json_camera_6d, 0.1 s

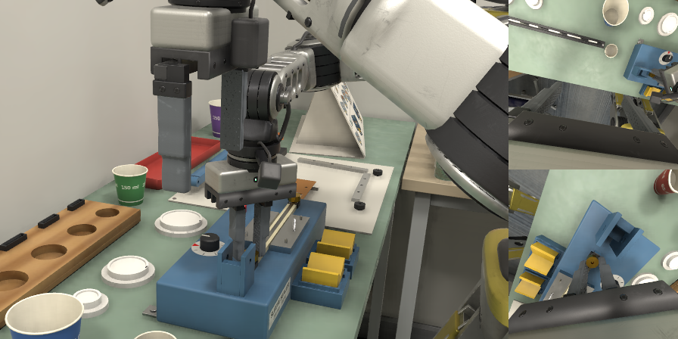R -8 105 797, -4 95 32, -89 11 -44, 21. L -40 -13 499, -4 95 32, 31 -29 90, 110. Base. Camera 1261, 4 -95 -32
{"right": {"position": [-0.008, 0.105, 0.797], "rotation": [0.455, 0.303, -0.838, -0.890, 0.115, -0.442], "gripper": 0.021}, "left": {"position": [-0.040, -0.013, 0.499], "rotation": [-0.950, -0.135, 0.281, 0.309, -0.294, 0.905], "gripper": 0.110}, "base": [0.000, 0.000, 0.000]}

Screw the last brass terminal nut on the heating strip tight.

{"right": {"position": [-0.007, 0.105, 0.797], "rotation": [0.423, 0.307, -0.852, -0.905, 0.104, -0.412], "gripper": 0.018}, "left": {"position": [-0.040, -0.013, 0.499], "rotation": [-0.950, -0.136, 0.281, 0.309, -0.294, 0.905], "gripper": 0.110}, "base": [0.000, 0.000, 0.000]}
